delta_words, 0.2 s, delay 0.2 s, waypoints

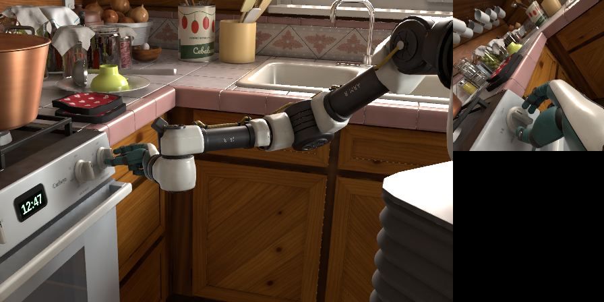R -247 431 1218, -94 20 28, 28 0 96, 31, tips 15 21 125, 23 67 126, 6 67 126, -10 40 66, -22 39 60. Camera 1303, 1 32 95, 100 -3 0

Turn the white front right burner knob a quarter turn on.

R left 4 away 2 tipaway 0 close 17t500509499i500490499m500491499r500500500l500500500
